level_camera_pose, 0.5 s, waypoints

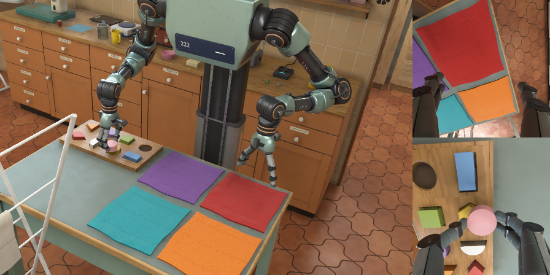R -302 916 1415, 0 100 0, -45 0 -90, 44, tips 0 -31 145, 12 31 147, -12 30 146. L 245 812 1145, -5 99 -10, 63 -5 -78, 126, tips 0 75 145, 12 -74 147, -12 -74 147. Base. Camera 1811, 5 52 85, 100 -9 0
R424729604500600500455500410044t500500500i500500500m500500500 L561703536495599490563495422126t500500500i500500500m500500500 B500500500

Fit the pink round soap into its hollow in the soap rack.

R448729616500600500455500410029t500514497i500489498m500489498
